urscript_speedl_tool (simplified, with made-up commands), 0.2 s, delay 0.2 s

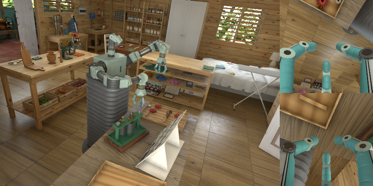R 78 782 1410, 0 100 -1, -53 0 -85, 38, tips 0 -27 147, 24 14 147, -23 14 147. L 253 581 1720, -1 100 0, -86 -1 -51, 46, tips 0 31 146, 27 -15 147, -27 -15 147. Base. Camera 910, 5 43 90, 99 -10 0

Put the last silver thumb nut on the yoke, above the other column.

right: speedl(in_tool([-0.002, 0.005, 0.000, 0.00, 0.00, 0.00]), a=5)
right: rq_move(186)
right: set_thumb([0.000, 0.000, 0.000])
right: set_index([0.000, 0.000, 0.000])
right: set_middle([0.000, 0.000, 0.000])
left: speedl(in_tool([0.001, 0.006, -0.002, 0.00, 0.00, 0.00]), a=5)
left: rq_move(173)
left: set_thumb([0.000, 0.000, 0.000])
left: set_index([0.000, 0.000, 0.000])
left: set_middle([0.000, 0.000, 0.000])
set_base([-0.027, 0.094, 0.39])
